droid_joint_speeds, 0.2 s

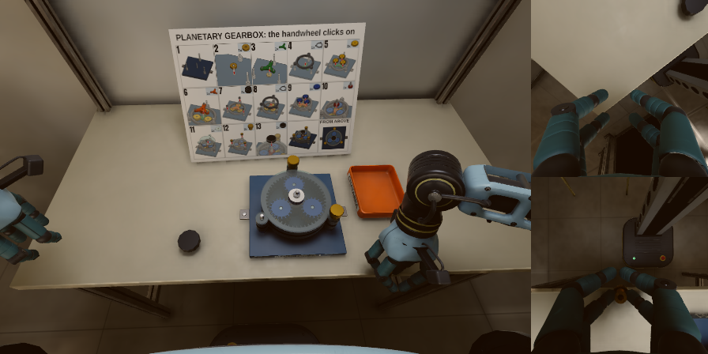R joints 70 76 -92 137 -90 90 151, 236 -242 32, -37 0 -93, 0 100 0, 2, tips 18 -11 130, 19 7 129, -19 16 131, -19 -13 131. L joints 116 108 -108 139 -90 100 -99, 289 370 134, 0 0 -100, -65 -76 0, 28, tips 19 22 131, 19 -23 131, -19 -22 131, -19 21 131. Torso joints 698. Base. Head -1 56. Camera 123 -1 537, 56 -1 -83, -2 -100 0

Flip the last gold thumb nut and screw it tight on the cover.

[0.05, -0.14, 0.07, -0.28, 0.09, 0.07, -0.13, 1.00, 0.000, 0.040, -0.018, 0.000, -0.056, -0.032, 0.000, -0.057, -0.032, 0.000, 0.058, -0.035, 0.00, -0.01, 0.00, 0.00, 0.00, 0.00, 0.00, 0.75, 0.000, 0.000, 0.000, 0.000, 0.000, 0.000, 0.000, 0.000, 0.000, 0.000, 0.000, 0.000, 0.000, 0.000, 0.000, 0.00, 0.00, 0.00]
